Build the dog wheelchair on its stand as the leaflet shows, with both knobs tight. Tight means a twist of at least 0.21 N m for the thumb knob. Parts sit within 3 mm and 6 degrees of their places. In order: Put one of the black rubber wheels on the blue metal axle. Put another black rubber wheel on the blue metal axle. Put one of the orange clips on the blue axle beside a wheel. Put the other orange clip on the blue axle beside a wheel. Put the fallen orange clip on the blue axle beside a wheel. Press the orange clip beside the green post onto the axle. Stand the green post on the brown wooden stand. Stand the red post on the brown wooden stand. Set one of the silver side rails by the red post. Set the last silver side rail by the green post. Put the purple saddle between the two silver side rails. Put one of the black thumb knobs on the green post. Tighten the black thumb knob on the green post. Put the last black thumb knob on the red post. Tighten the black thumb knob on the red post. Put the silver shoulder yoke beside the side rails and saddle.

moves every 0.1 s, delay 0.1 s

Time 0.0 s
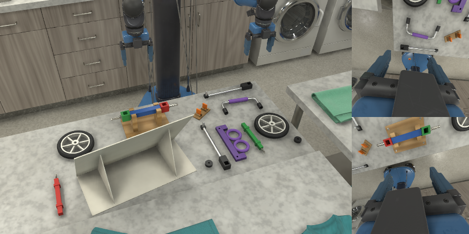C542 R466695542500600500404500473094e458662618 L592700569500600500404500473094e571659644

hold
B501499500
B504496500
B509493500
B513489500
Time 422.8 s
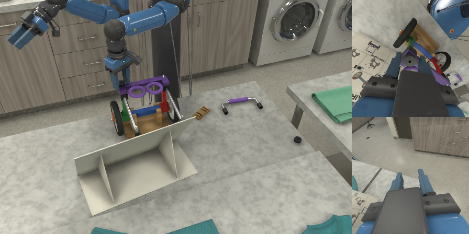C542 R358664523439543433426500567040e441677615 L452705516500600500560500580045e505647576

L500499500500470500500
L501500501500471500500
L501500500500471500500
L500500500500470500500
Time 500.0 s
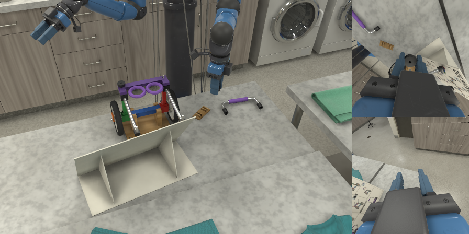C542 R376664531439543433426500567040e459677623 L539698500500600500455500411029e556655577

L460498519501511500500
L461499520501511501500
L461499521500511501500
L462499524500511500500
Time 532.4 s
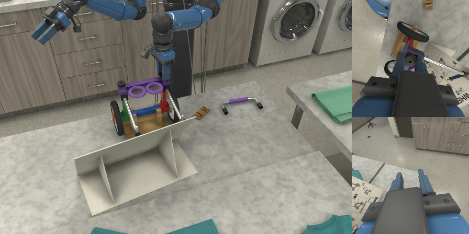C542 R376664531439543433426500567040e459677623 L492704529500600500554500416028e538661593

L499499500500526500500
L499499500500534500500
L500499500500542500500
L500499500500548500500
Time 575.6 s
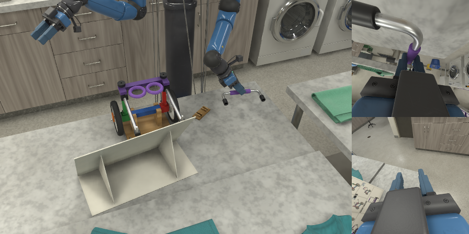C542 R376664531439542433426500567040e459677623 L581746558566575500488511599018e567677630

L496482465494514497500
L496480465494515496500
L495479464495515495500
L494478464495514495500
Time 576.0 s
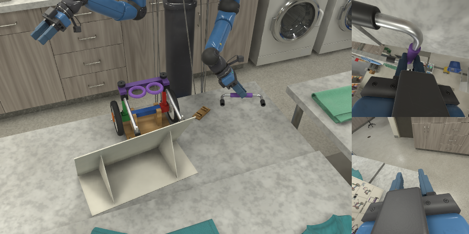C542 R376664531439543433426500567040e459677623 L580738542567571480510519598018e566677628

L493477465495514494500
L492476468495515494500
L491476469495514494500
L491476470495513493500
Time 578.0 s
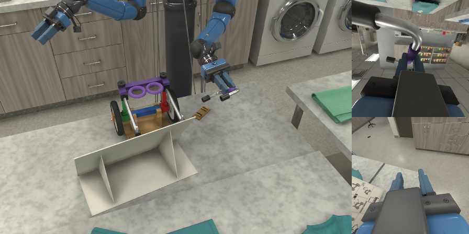C542 R376664531439543433426500567040e459677623 L552687486543516411590489541018e558674612

L480485486499509487500
L481487488499508488500
L488492493499505493500
hold
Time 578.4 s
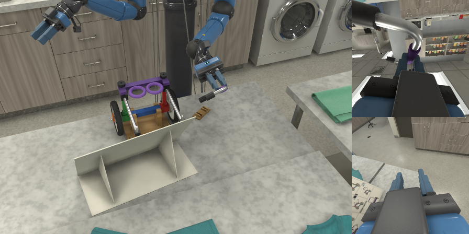C542 R376664531439543433426500567040e459677623 L543681481534508406591472530018e556673609

hold
L501499501500500500500
hold
hold
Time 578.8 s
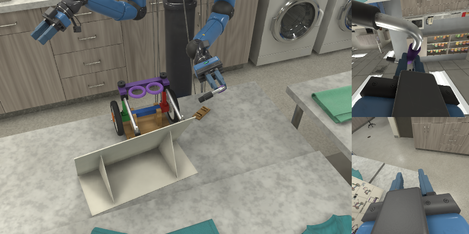C542 R376664531439543433426500567040e459677623 L543681481533507406591472530018e556673609

L491495496500504494500
L482490491500507488500
L479489490499508486500
L478491490499508486500
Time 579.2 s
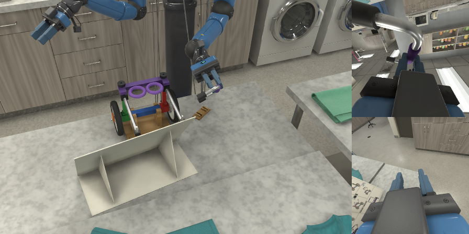C542 R376664531439543433426500567040e459677623 L538678478527503404589461524018e556672608

L478493491500508486500
L479494492500508486500
L479495492499508486500
L478496492499508486500
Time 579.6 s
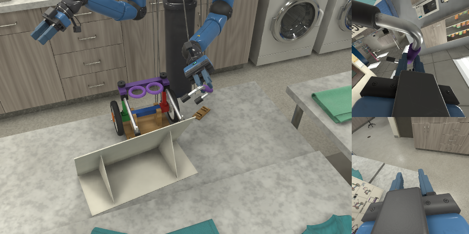C542 R376664531439543433426500567040e459677623 L528675474515498401581442514018e554671605

L477497493500508486500
L477498494500508486500
L478500495500507486500
L478501496500507486500
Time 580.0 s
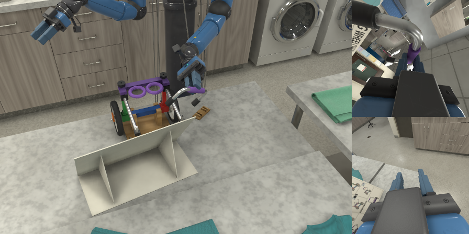C542 R376664531439543433426500567040e459677623 L518674471503495400567426505018e552669601

L478501497500508486500
L478502498499508486500
L478504498499507486500
L478506498500507486500
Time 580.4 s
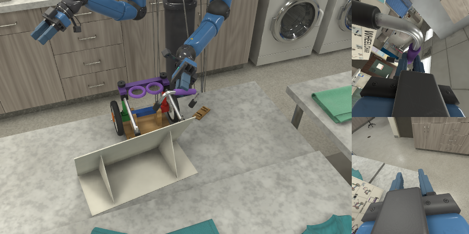C542 R376664531439543433426500567040e459677623 L508675469491495401549413499018e550668599

L478507498500508485500
L478507498500508486500
L479506499500508486500
L479507501499508486500
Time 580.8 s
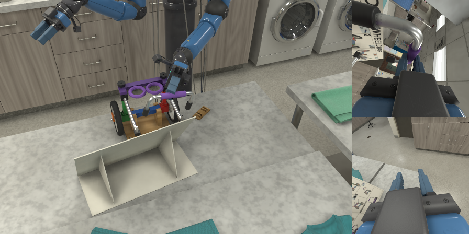C542 R376664531439543433426500567040e459677623 L498678468478499402529404495018e548666596

L481508501499507487500
L482508501500506488500
L485508500500506490500
L489508499500505493500
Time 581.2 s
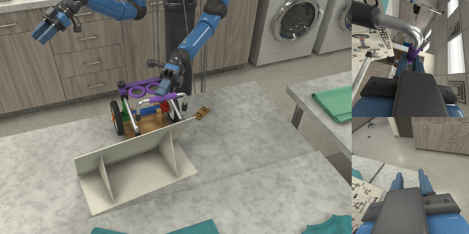C542 R376664531439543433426500567040e459677623 L490682469468503405509401494018e546664594

L494507498500503495500
L497505498
L499504498500500499500
L500503499
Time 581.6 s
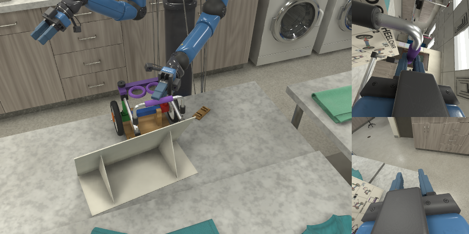C542 R376664531439543433426500567040e459677623 L487685468465505406502400494018e545662591

L501502499
L501501499
hold
hold
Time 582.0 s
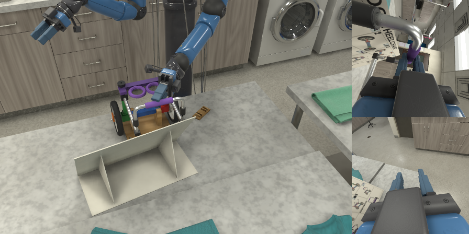C542 R376664531439543433426500567040e459677623 L488686467465505406502400494018e544662591

hold
L500500500
L500501500
L500501500
L500502500500501500500
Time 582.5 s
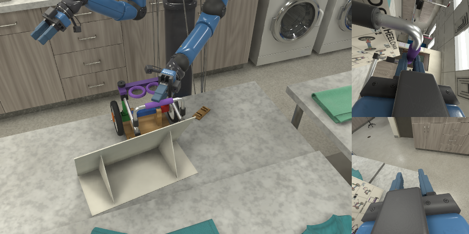C542 R376664531439543433426500567040e459677623 L488686467465505406502400494018e544662590

L501503500
L501503500
L501502500
L501502500
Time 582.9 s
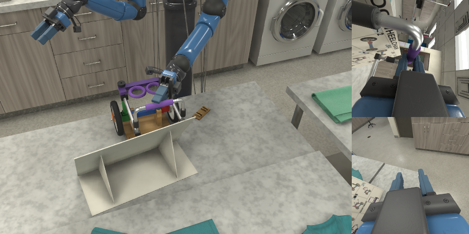C542 R376664531439543433426500567040e459677623 L488688467464505407502400494018e544661590

hold
L500501501
L500501501501500500500
L500501501
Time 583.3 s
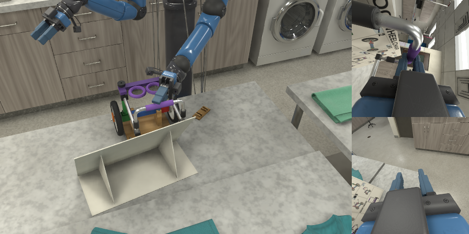C542 R376664531439543433426500567040e459677623 L488688467464505407502400494018e544661590

hold
L500501500
hold
L500501500
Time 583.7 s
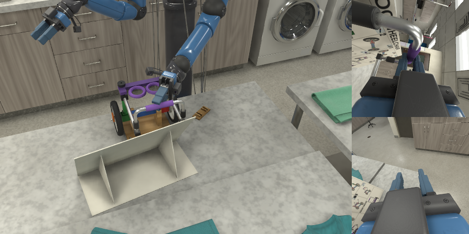C542 R376664531439543433426500567040e459677623 L488689467464506407502400493018e544661590

L500501500
L500501500
hold
L500501501
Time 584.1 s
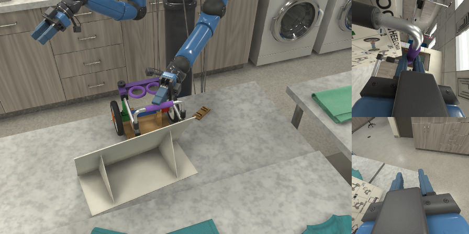C542 R376664531439543433426500567040e459677623 L488689467464506407502400493018e544661589

L501502501
hold
L500503501
hold
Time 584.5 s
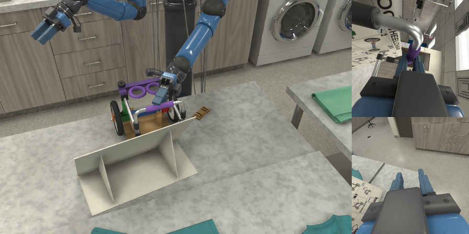C542 R376664531439543433426500567040e459677623 L488690467464505407502400494018e544661589

L500499500500500500500
hold
hold
hold
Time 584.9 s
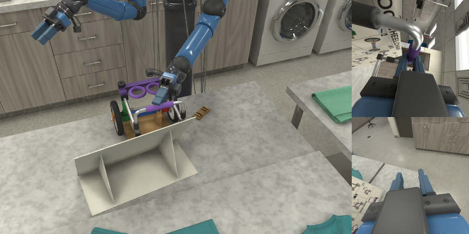C542 R376664531439543433426500567040e459677623 L488690467464505407502400494018e544661589

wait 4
L500500500
hold
L500501500
hold
